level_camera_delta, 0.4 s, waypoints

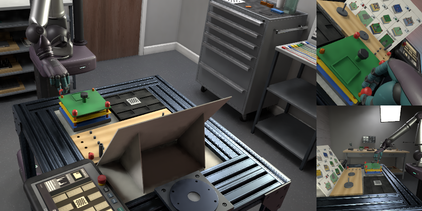R -324 689 1148, 3 100 -4, 75 -5 -66, 11, tips 16 33 125, 24 57 125, 7 60 125, -10 43 56, -22 41 51. Base. Camera 1643, 5 53 84, 100 -9 0

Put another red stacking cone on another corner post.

R500506500500500500489t500511497i499496498m500493497r500500500l501499501 B500500500
